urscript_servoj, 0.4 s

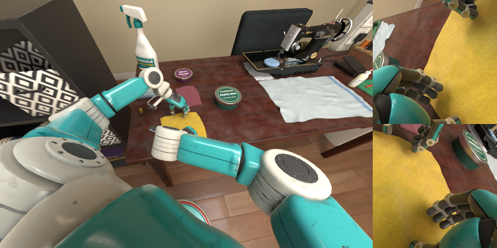R joints 73 -19 -99 88 -151 98 -65, 272 163 771, 3 13 -99, 100 -10 1, 28, tips 10 12 82, 14 50 83, 3 50 83, -8 50 80, -19 52 72. L joints 29 60 -20 91 92 -71 -56, 349 247 771, 0 0 -100, -46 89 0, 28, tips 10 -12 82, 14 -50 83, 3 -50 83, -8 -50 80, -19 -52 72. Torso joints 258. Camera 116 45 1137, 47 34 -81, 58 -81 0
servoj([1.2756, -0.3267, -1.7281, 1.5430, -2.6319, 1.7168, -1.1360]) # right
rq_move(143) # right
set_thumb([0.010, 0.012, 0.082]) # right
set_index([0.014, 0.050, 0.083]) # right
set_middle([0.003, 0.050, 0.083]) # right
set_ring([-0.008, 0.050, 0.080]) # right
set_little([-0.019, 0.052, 0.072]) # right
servoj([0.5069, 1.0508, -0.3501, 1.5925, 1.6098, -1.2468, -0.9687]) # left
rq_move(143) # left
set_thumb([0.010, -0.012, 0.082]) # left
set_index([0.014, -0.050, 0.083]) # left
set_middle([0.003, -0.050, 0.083]) # left
set_ring([-0.008, -0.050, 0.080]) # left
set_little([-0.019, -0.052, 0.072]) # left
set_torso([0.258])

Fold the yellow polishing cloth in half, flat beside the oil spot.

servoj([1.2385, -0.3236, -1.7305, 1.5278, -2.6695, 1.7090, -1.1494]) # right
set_ring([-0.008, 0.051, 0.080]) # right
set_little([-0.018, 0.052, 0.072]) # right
servoj([0.4989, 1.0371, -0.3575, 1.5729, 1.6013, -1.2341, -0.9887]) # left
